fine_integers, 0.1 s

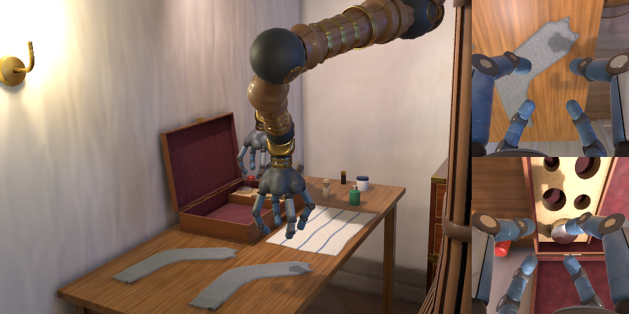R 723 -293 909, 21 -3 -98, 79 60 15, 67, tips 0 -43 179, 42 0 178, 0 44 179, -44 0 179. L 406 302 929, 0 0 -100, -82 -58 0, 80, tips 0 50 179, 49 0 179, 0 -49 179, -49 0 179. Base. Camera -35 1590 1484, 40 -88 -25, -92 -40 -5
72318,-29309,90934,13202,26252,972,6704,0,-4275,17886,4214,-6,17828,9,4389,17905,-4354,27,17893,40558,30227,92854,-27905,14414,67,7958,0,4984,17883,4937,12,17915,13,-4934,17869,-4948,20,17875,0,0,0

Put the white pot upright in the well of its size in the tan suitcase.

67762,-32268,90872,13333,26499,900,6732,0,-4295,17886,4181,-6,17832,22,4339,17875,-4302,26,17896,40612,30150,92875,-27901,14415,68,7932,0,4982,17924,4969,12,17923,14,-4885,17872,-4899,-4,17890,-18,-7,-1
